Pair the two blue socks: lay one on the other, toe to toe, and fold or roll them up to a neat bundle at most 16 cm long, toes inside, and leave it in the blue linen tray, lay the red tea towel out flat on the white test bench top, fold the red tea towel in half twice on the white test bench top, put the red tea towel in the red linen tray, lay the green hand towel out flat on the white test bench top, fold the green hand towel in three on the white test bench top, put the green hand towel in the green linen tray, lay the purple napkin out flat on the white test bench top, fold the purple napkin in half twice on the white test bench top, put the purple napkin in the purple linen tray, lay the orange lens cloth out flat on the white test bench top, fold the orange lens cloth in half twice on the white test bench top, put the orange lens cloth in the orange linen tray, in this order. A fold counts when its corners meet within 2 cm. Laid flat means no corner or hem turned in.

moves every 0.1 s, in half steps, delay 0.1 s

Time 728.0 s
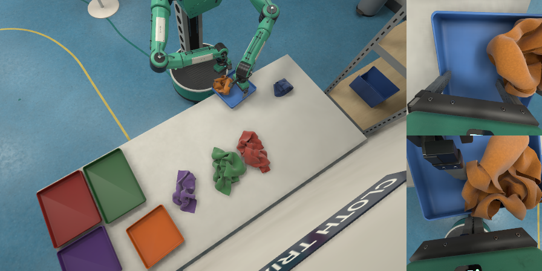C569 R528806472515597481423500436002e434737452 L550802444500600498447502585108e589732528

hold
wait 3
R496494508
R496492506
R496490506
hold
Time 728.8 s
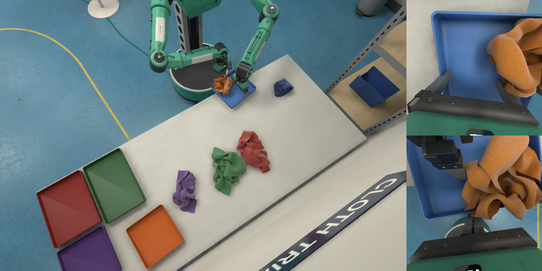C569 R528805472515597481423500436002e433737452 L550802444500600498447502585108e589732528

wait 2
R498490506
R498488506
R500484504
R500484504
hold
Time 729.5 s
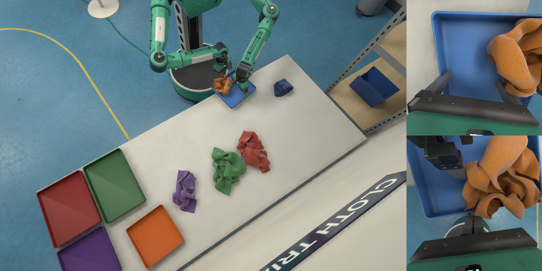C569 R528805472514597482423500436002e434737452 L550802444500600498447501585108e589732528

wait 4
R500486504
R500482504
R500482504
R500482502
hold
R502482502
